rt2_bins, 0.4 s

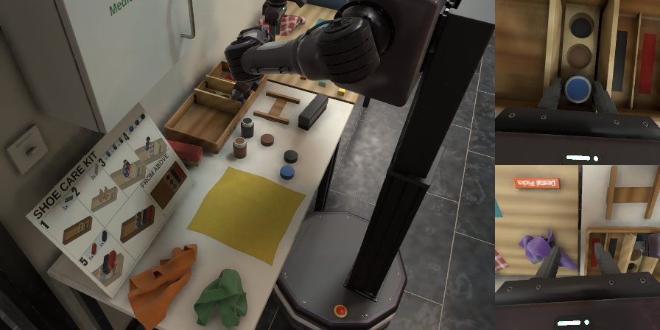R 486 -305 952, 1 0 -100, -19 98 0, 55. L 519 -99 812, 42 4 -91, 10 -100 0, 49. Base. Camera -113 927 1781, 34 -58 -74, -87 -50 0

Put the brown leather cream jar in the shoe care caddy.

0 128 132 126 128 128 128 119 126 128 137 128 128 128 141 128 128 128
